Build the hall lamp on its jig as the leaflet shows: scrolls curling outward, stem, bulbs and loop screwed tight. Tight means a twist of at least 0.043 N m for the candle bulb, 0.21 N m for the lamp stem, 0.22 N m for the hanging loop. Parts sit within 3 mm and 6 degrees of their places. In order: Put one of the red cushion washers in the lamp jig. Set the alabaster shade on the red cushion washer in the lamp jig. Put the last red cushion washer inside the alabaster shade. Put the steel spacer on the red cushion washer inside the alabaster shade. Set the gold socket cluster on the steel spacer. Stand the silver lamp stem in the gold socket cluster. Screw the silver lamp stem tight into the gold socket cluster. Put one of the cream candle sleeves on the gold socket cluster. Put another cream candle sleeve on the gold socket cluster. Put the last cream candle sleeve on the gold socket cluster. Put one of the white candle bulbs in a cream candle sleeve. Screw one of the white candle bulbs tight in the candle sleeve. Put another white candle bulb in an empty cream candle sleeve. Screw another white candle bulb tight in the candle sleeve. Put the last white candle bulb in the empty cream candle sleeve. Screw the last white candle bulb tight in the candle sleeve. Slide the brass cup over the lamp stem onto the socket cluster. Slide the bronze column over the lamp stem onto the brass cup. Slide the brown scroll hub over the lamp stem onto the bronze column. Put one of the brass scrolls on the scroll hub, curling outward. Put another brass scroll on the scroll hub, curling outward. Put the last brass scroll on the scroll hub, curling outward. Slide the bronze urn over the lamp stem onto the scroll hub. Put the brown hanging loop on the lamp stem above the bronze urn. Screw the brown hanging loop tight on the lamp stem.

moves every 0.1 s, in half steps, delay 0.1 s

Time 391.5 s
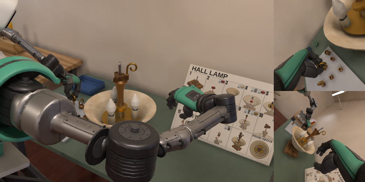C528 R534626454490581557438450560028t515525624i524568625m506569625r490540566l479539560e499589356 L434654526485598513434500425001t515461624i524445626m506445625r491460559l479460553e354582545

L563400467500540500500
L562398462500544500500
L560400459500546500500r499499499l500499499e521454491
L560404459500546500500t502488496i498507498m500505498e520456489
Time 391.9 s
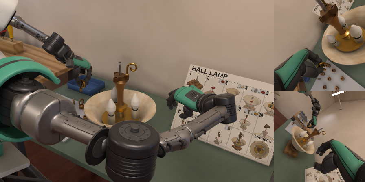C528 R534626454490581557438450560028t515525624i524568625m506569625r490540566l479539560e499589356 L448633519489598518414500449001t515461624i524445626m506445625r491459557l479459551e359572544

L557406462499548498500t502486495i498508497m500506497r499499499e517464489
L551408461499552498500t502485495i498509497m500507497r500498499e512470490
L550406457499556498500
L552412453499560498500
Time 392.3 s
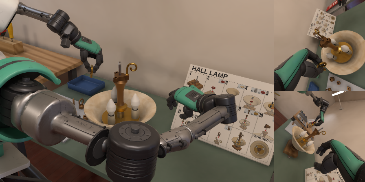C528 R534626454490581557438450560028t515525624i524568625m506569625r490540566l479539560e499589356 L460613510496598521401500484000t515460624i524446626m506445625r490457556l478458551e363564541

L560428447500564500500
L568446447500566500500
L571478451499564498500e562510488
L564508458499556498500
